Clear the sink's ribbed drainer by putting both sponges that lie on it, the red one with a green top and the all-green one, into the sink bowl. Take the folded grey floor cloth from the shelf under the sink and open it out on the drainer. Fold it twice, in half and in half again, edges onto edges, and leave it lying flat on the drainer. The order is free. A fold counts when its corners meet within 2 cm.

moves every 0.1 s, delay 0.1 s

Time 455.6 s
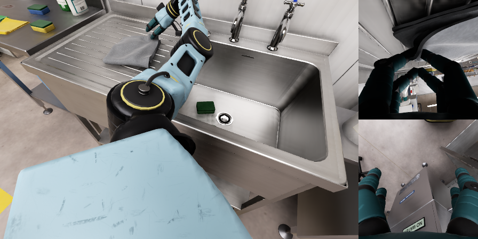C553 R608567207500600500465500594112t519434631i519566631m481566631r481434631e571516140 L468587440430569519460485409001t517509632i519491632m481495632r481505632e509560353

L497485495
L496478493
L495472491
L494469490
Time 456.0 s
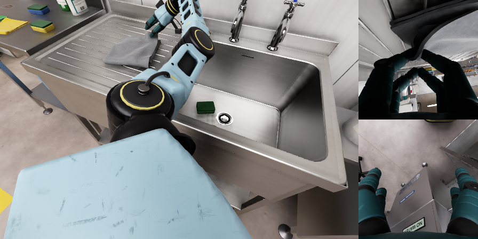C553 R608567207500600500465500594112t519434631i519566631m481566631r481434631e571516140 L468583439430569519460485410001t517509632i519491632m481495632r481505632e510559352

L493470490
L492475491
L493489498
L495503504501500500500
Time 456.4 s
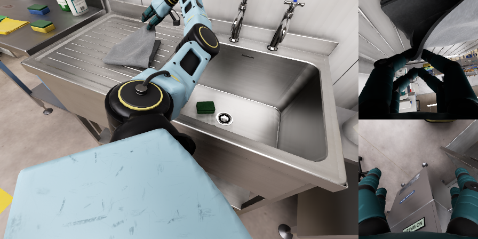C553 R607567207500600500465500594112t519434631i519566631m481566631r481434631e571516140 L466574436430569520460485410001t517509632i519491632m481495632r481505632e512557352

L497514509
L499519509
L501520508502501500500
L501519506
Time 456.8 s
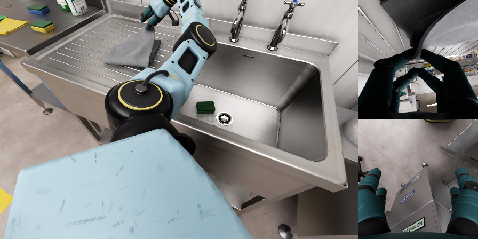C553 R607567207500600500465500594112t519434631i519566631m481566631r481434631e571516140 L465578439430569520460485409001t517509632i519491632m481495632r481505632e509557353

L502518505502500499500
L502515504
L502512503501500499500
L501509502
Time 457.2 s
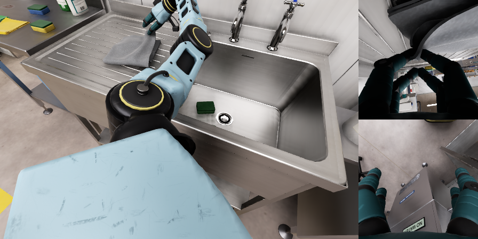C553 R607567207500600500465500594112t519434631i519566631m481566631r481434631e571516140 L466584441430568521460487409001t517509632i519491632m481495632r481505632e507559354

hold
hold
hold
hold
